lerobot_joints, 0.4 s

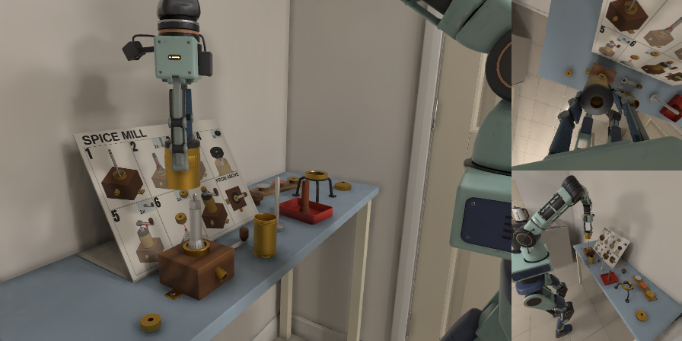R joints 20 50 69 94 -49 72 -157, 502 217 245, 1 0 -100, 60 -80 0, 57. Torso joints 394. Base. Camera 72 635 357, 54 -81 -23, -83 -56 1
{"j1.pos": 19.6, "j2.pos": 49.7, "j3.pos": 69.5, "j4.pos": 93.9, "j5.pos": -49.1, "j6.pos": 71.5, "j7.pos": -156.6, "grip.pos": 41, "t1.pos": 393.7, "forward.pos": 0.0, "left.pos": 0.0, "turn_left.pos": 0.0}

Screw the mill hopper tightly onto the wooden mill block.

{"j1.pos": 22.1, "j2.pos": 52.0, "j3.pos": 68.9, "j4.pos": 98.1, "j5.pos": -52.3, "j6.pos": 68.6, "j7.pos": -158.5, "grip.pos": 35, "t1.pos": 392.4, "forward.pos": 0.0, "left.pos": -0.2, "turn_left.pos": 0.0}
